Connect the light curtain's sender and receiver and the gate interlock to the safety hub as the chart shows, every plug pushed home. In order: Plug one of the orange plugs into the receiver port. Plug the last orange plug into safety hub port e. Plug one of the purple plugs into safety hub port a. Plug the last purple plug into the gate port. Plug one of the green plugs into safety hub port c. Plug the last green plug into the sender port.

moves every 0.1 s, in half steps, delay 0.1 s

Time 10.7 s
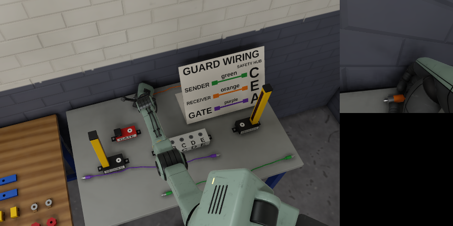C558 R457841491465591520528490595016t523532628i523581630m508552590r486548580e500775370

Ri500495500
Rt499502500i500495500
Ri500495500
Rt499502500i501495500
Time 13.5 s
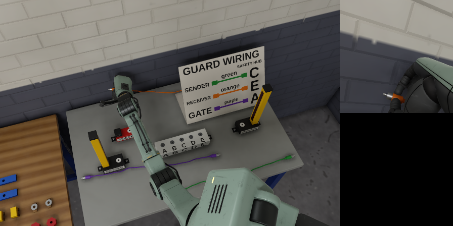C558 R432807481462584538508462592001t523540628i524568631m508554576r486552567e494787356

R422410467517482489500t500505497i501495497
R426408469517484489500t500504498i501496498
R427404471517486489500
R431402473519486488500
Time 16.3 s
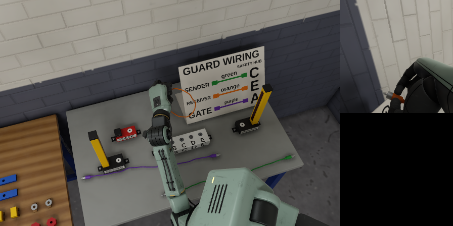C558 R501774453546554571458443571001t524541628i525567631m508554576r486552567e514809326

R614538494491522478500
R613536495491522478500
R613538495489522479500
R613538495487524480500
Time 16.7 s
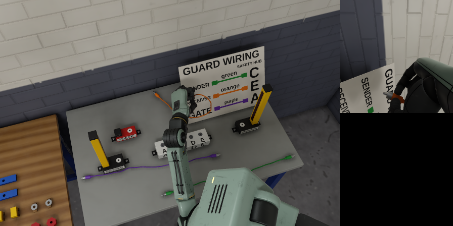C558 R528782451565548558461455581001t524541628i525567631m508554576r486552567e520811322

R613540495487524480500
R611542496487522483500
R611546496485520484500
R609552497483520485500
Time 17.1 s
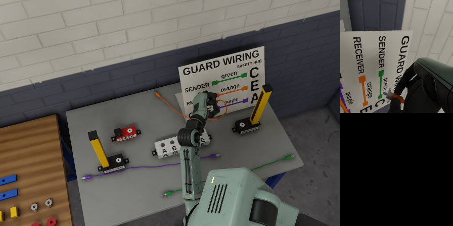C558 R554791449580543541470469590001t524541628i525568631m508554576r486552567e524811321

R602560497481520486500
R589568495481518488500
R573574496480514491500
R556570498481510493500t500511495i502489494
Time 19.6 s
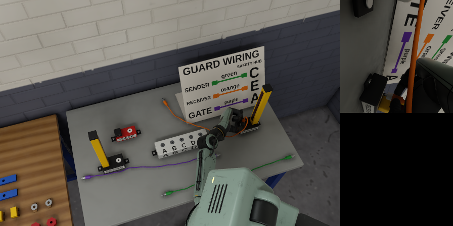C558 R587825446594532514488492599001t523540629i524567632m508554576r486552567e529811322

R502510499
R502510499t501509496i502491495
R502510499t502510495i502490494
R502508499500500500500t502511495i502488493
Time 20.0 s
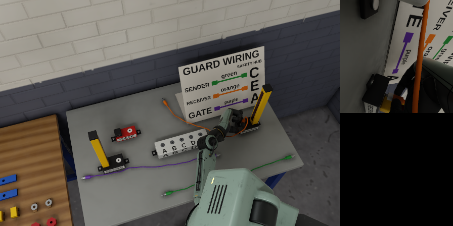C558 R587826446594532514487492599001t521540629i524567632m508554576r486552567e529811322

Rt503512495i503487493
Rt503514494i503486492
Rt503514493
Ri501486491
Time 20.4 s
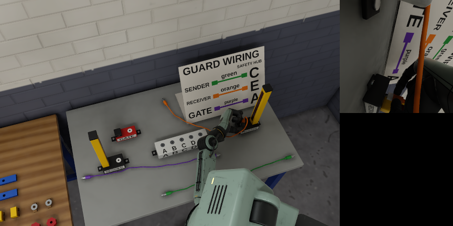C558 R587826446594532515487492599001t522541629i527567632m508554576r486552567e529811322

Rt503514493
hold
hold
hold
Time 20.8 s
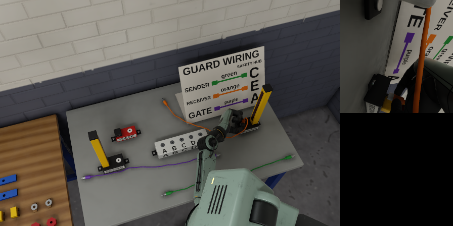C558 R587827445594532515487492599001t521541629i524567632m508554576r486552567e529811322

R500504500t504517492i503484490
R498504501t505519490i504482488
R498508501t505520490i504481488
R500510500i503481487
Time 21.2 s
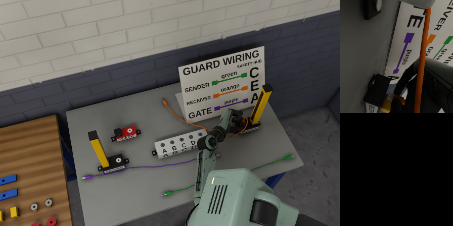C558 R587827446594532514487492599000t521541629i525567632m508554576r486552567e529811322

R500512500
R502516499
R502518499
R502520499
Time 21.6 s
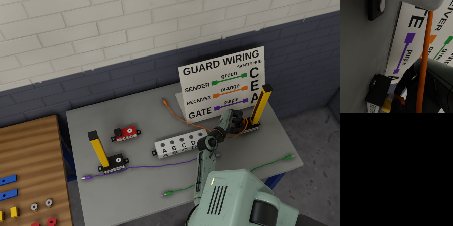C558 R587827445594532515487492599000t521541629i525567632m508554576r486552567e529811322

R502522499
R502522499
hold
hold
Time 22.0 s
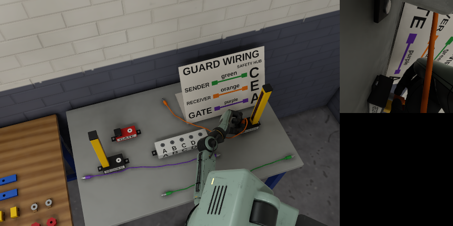C558 R587828445594532515487492599000t520541629i525567632m508554576r486552567e529811322

R502512499
R500506500
R500502500
R500498500
R500496500
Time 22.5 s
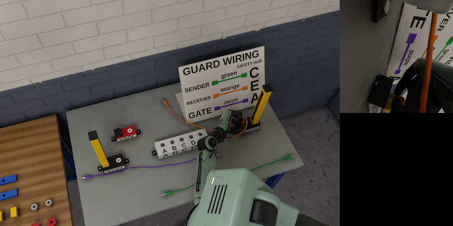C558 R587828445594532514487492599000t521541629i525567632m508554576r486552567e529811322

R498496501
R498502501
R498506501t504515493i503485491
Rt502505498i501495497
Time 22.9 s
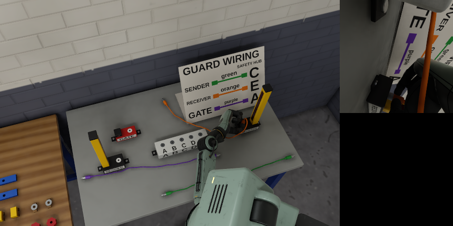C558 R587828445594532514487492599000t522541629i525567632m508554576r486552567e529811322

R497504499t501500500i501500500
R492502498t500499500i500501500
R486496497t500499500
R473488496t500498500i500501500
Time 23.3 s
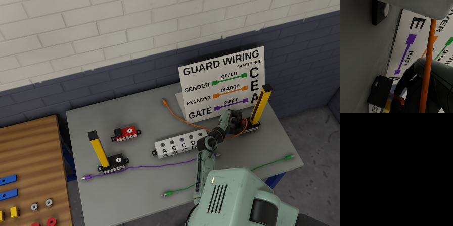C558 R586828445594532515487492599002t522540629i525568632m508554576r486552567e529811321

R462484493t500497500i500504500m500500501r500499501
R460478492t500494500i499508499m500499507r500498506
R466472495i499508499r500496508
R482482497t501497500i499505499m500500507r500497508
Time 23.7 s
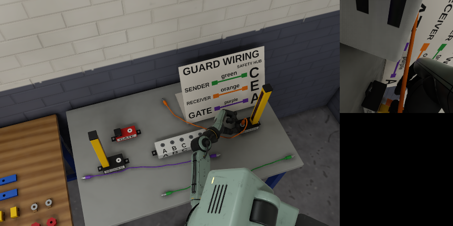C558 R579825444594532515487492599007t521537629i524572632m508553578r486551569e527811320

Rt501500500m500500507r500499506
Rt501501500m500500506r500500504
Rr500501503
R500496500501500502500t500500499i500501500m500500502
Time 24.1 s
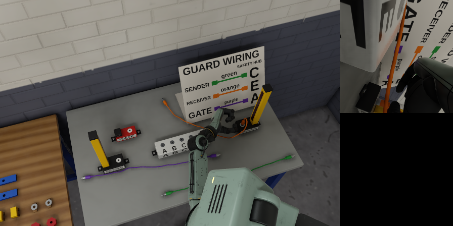C558 R577822444594532515487492599011t522534629i523577631m508553588r487548578e527811320

R500478500508502505500t500499500r500500501
R500458500515504509500
R489440502520504516500
R476432503525504520500
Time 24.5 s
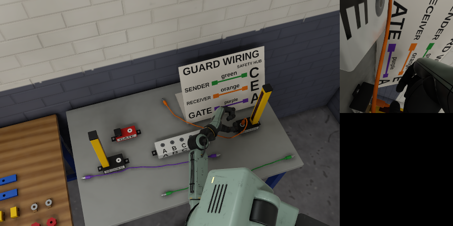C558 R577818444592535515489486598012t522534629i523578631m508553589r487548580e527811320

R454434510529504527500
R431440515530502536500
R419454518529500541500
R413470520529500546500
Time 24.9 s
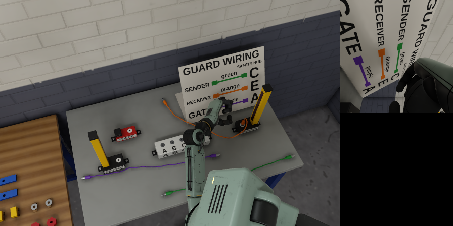C558 R566804446584550522497464593012t522534629i523578631m508553589r487548580e525811323

R410480519526502548500
R410488519522502550500
R413492520521504551500
R416496520518506550500
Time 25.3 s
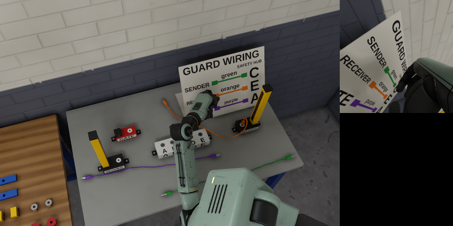C558 R545800452562571534515447583012t522534629i523578631m508553589r487548580e521809327

R414498521516508551500
R414498521516510551500
R410502522513510551500
R408508523509512551500
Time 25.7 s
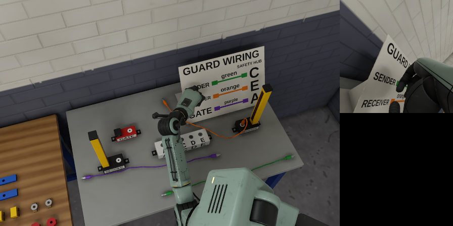C558 R525800457533584543541446574012t522534629i523578631m508553589r487548580e516806333

R405518525504514552500
R406530524501516549500
R426546518496516538500
R451560512492516529500
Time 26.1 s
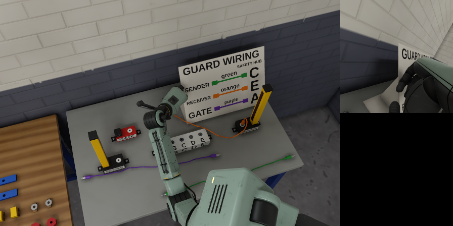C558 R503804463504589545567464565012t522534629i523578631m508553589r487548580e509802341

R476576511490520525500
R493586512488522522500
R500580514488520515500
R500566522486516509500
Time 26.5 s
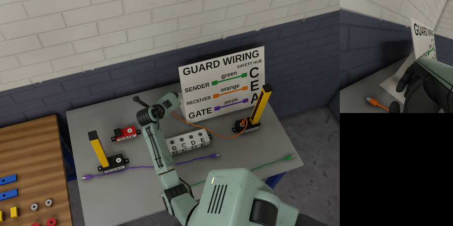C558 R495821466493592539582483555012t523534629i523578631m508553589r487548580e506798346

R499548524489510505500
R498532523491506501500
R499514513494502499500
hold
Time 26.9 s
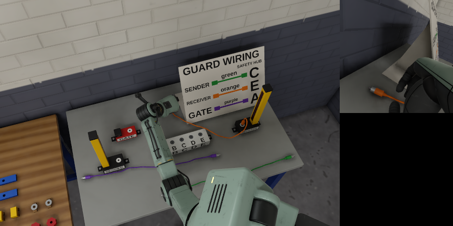C558 R495833470492594532587491548012t523534629i523578631m508553589r487548580e504793353

R502500499500500500500
hold
R498500501
R498506511
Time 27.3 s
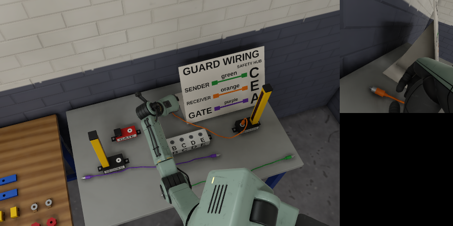C558 R495833471492595531587491548012t523534629i523578631m508553589r487548580e504792354

R498512523
R499518532500498500500
R498520537
R497522533
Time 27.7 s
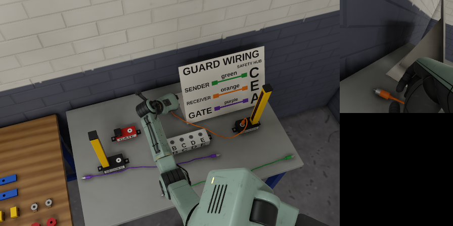C558 R495836475492595531587491548012t523534629i523578631m508553589r487548580e503788358

R497522525
R499518513500498500500
R499514506
hold
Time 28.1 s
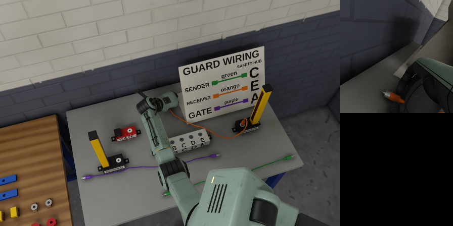C558 R494841481492595531587492549012t523534629i523578631m508553589r487548580e502783364

hold
Rt499502500i500498500
Rt499505500i500495500
Ri501495500
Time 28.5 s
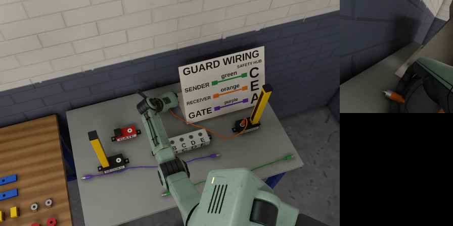C558 R494842481492595531587492549011t522535628i523577631m508553589r487548580e502782364

Rt500503500i501495499
Ri501495500
Rt500501500i500495500
Rt500501500i500495500
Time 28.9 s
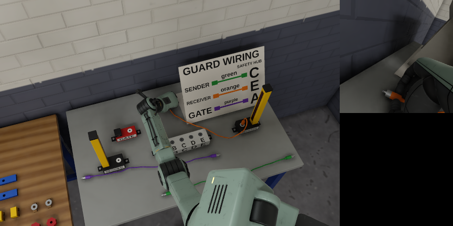C558 R494842481492595531587492549003t522539628i524571631m508553589r487548580e502783364

Rt500498500i500499499
R500502500t500501499i500498498m500500499r500500499
Rt500505498i501495497m500500496r500500496
Rt500507498i501494497
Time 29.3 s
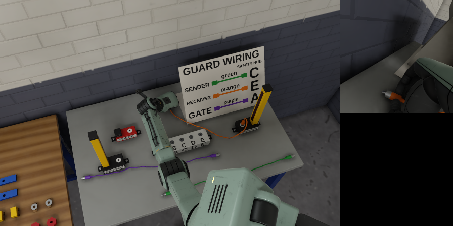C558 R494842481492595531587492549003t522539628i524569630m508553589r487548579e502783364

Rm500500496r500500496
Rt501507498i501494498m500500496r500500497
Rm500500496r500500497
Ri501493498m500500496r500501497
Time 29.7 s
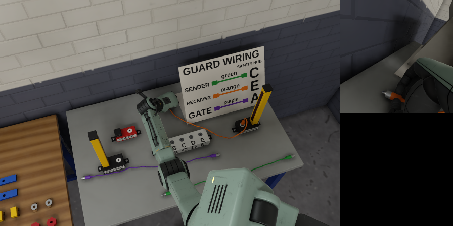C558 R494842481492595531587492549001t522541628i525568630m508553583r487548574e502783364

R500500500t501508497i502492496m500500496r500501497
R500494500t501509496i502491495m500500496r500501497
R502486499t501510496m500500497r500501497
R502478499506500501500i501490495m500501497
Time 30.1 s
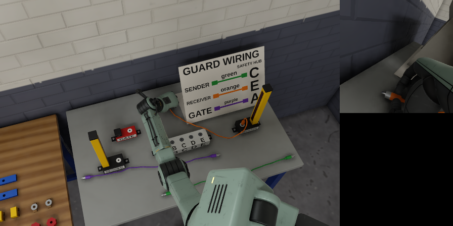C558 R494841481492595531587491549001t522541628i525568630m508553578r487550570e502783364

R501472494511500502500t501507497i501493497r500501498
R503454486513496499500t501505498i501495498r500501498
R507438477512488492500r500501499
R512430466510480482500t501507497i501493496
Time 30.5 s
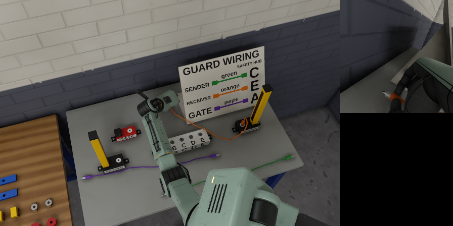C558 R495832479492592538585487551001t522541628i525568631m508554576r486551567e503788359

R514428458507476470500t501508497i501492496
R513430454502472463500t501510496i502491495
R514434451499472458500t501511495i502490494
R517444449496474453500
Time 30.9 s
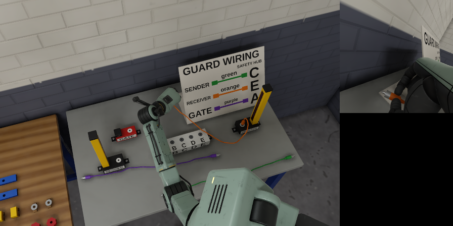C558 R498816470505591541568467565001t522541628i525568631m508554576r486551567e506797347

R520452449493476452500
R524462452491478452500
R528470451489480450500
R532480449487484449500
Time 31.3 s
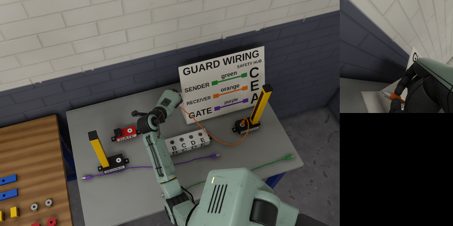C558 R504806458531587538539451578001t522541628i524568631m508554576r486551567e508803338

R533488451484486449500
R535496454481488451500
R538502455481490451500
R539506454479492452500t501509496i502490495
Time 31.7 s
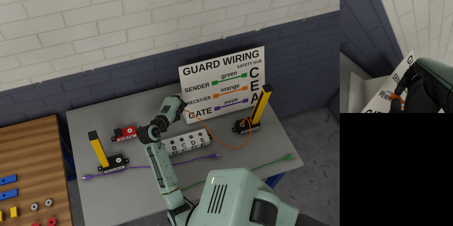C558 R513803447559574533511453587001t522541628i524568631m508554576r486551567e511807329

R544508453477494453500t501510495i502490494
R549512457475496454500t501507497i502492496r500501500
R552518462475498454500t501506497i501493496
R551528472475500457500t501505498i501494497
